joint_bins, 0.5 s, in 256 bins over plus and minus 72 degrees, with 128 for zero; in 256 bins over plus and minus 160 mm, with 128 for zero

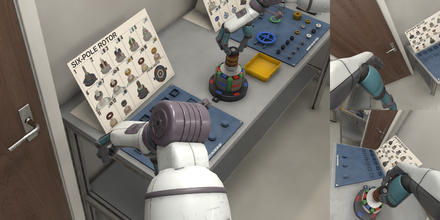R joints 139 79 -113 105 104 -53 -16, 683 -432 198, -1 0 -100, 79 62 -1, 28, tips 22 34 153, 34 81 154, 9 83 155. L joints 122 75 -59 122 -96 95 -135, 585 357 437, 0 0 -100, -100 0 0, 119, tips 21 14 152, 30 -130 154, 6 -130 154. Torso joints 451. Camera 219 851 1242, 36 -60 -72, -86 -51 0

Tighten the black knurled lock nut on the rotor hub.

127 128 130 145 72 113 227 27 128 128 128 128 128 128 128 128 128 128 128 128 128 128 128 128 255 128 128 128 128 128 128 128 128 128 128
